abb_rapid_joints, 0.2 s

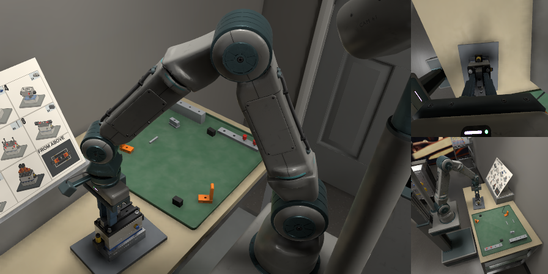R joints -26 20 2 120 -1 39 -53, 429 195 129, 0 0 -100, 99 -14 0, 19. Torso joints 506. Base. Camera -101 662 922, 41 -67 -62, -81 -58 8
MoveAbsJ [-25.8,20.2,2.5,120.5,-1.5,39.4,-52.7], vmax, fine, tool0;
g_MoveTo 19.2;
Set_torso [505.5];
Set_base [0.0,0.0,0.0];

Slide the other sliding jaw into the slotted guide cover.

MoveAbsJ [-25.8,19.7,2.5,120.3,-1.4,40.2,-52.7], vmax, fine, tool0;
g_MoveTo 28.2;
Set_base [-0.1,0.1,0.0];
